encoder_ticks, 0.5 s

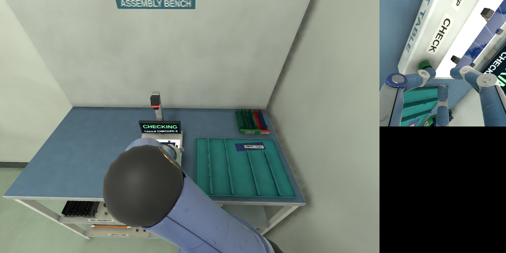R joints -81 35 -47 127 32 1 15, 476 231 80, 57 -1 -82, 82 -1 57, 27, tips 0 -21 146, 19 11 146, -19 11 146. Torso joints 572. Base. Head 0 46. Camera 21 151 738, 70 0 -72, 0 -100 0
1129,2449,1512,3497,2411,2062,2213,27,0,-21,146,19,11,146,-19,11,146,572,0,0,2048,2048,2568

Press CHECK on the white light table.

1077,2553,1447,3328,2429,2207,2270,28,0,-23,146,19,11,146,-19,11,146,572,0,0,2048,2048,2568
